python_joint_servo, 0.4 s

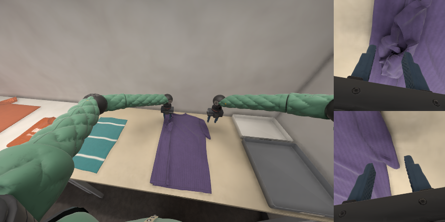R joints 90 41 -116 88 -90 63 -133, 843 -276 143, 0 0 -100, 0 -100 0, 47. L joints 74 27 -98 75 79 -72 51, 888 105 91, 0 0 -100, -1 -100 0, 42. Torso joints 855. Base. Camera 153 10 822, 75 10 -66, 13 -99 0
right.servo_j([1.563, 0.722, -2.032, 1.540, -1.568, 1.096, -2.324])
right.gripper.move(0.047)
left.servo_j([1.297, 0.466, -1.702, 1.315, 1.384, -1.259, 0.883])
left.gripper.move(0.042)
torso.move(0.855)
base.move(0.000, 0.000, 0.000)

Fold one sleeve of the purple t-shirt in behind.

left.servo_j([1.259, 0.453, -1.702, 1.263, 1.364, -1.226, 0.854])
left.gripper.move(0.045)
